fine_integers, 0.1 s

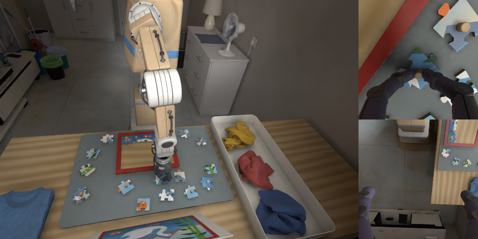R 279 54 616, 0 0 -100, 0 100 0, 126, tips 0 -74 146, 0 74 147. L -19 543 35, 0 0 -100, -67 74 0, 7, tips 0 12 146, 0 -12 146. Base. Camera 59 970 805, -21 -71 -68, -98 19 10
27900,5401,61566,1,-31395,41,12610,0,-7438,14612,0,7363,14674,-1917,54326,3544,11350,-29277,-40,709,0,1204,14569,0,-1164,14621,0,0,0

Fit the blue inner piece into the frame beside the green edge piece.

27901,5398,61572,1,-31407,21,12610,0,-7436,14613,0,7360,14675,-1952,54236,3585,11353,-29281,-27,0,0,370,14226,0,34,14121,-1,0,1
